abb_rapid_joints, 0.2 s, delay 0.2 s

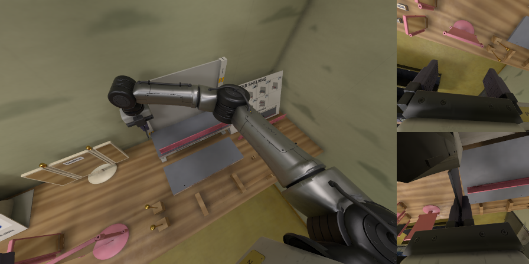R joints 83 15 -77 76 80 -99 68, 598 -36 319, 0 0 -100, -14 -99 0, 3. L joints -12 121 21 131 118 -76 46, 351 341 439, 0 0 -100, 0 -100 0, 94. Torso joints 410. Head -35 58. Camera 217 -39 765, 44 -30 -85, -57 -82 0
T_ROB_R: MoveAbsJ [82.7,14.5,-77.4,75.7,80.4,-98.6,67.7], vmax, fine, tool0;
T_ROB_R: g_MoveTo 2.6;
T_ROB_L: MoveAbsJ [-11.6,120.6,20.6,130.8,117.5,-75.9,46.0], vmax, fine, tool0;
T_ROB_L: g_MoveTo 94.0;
Set_torso [409.6];
Set_head [-34.9,58.0];

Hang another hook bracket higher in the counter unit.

T_ROB_R: MoveAbsJ [82.7,14.2,-77.3,75.1,80.8,-99.0,67.4], vmax, fine, tool0;
T_ROB_R: g_MoveTo 28.6;
Set_head [-34.8,58.0];
